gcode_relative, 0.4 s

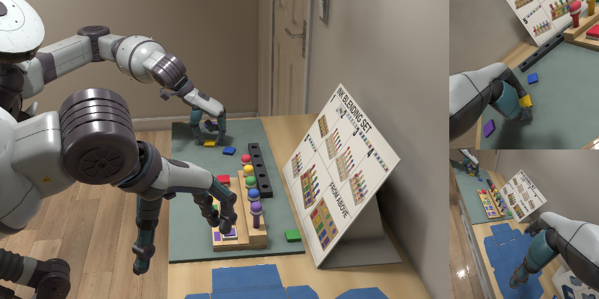R 498 -637 291, 0 0 -100, 87 50 0, 119, tips 21 -14 152, 30 130 154, 6 130 155. L 690 171 30, 2 0 -100, -96 29 -2, 18, tips 21 -30 153, 23 -82 155, 8 -54 92. Base. Camera 443 -1235 763, 18 86 -48, 98 -22 -3

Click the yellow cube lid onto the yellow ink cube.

T2 G91 G1 X0.1 Y-2.8 Z15.8 A0.0 B0.0 C0.0 S13.1
T2 M100 (thumb) -0.3 0.2 -0.5
T2 M100 (index) -0.1 1.9 -0.8
T2 M100 (middle) 0.1 0.0 -3.2
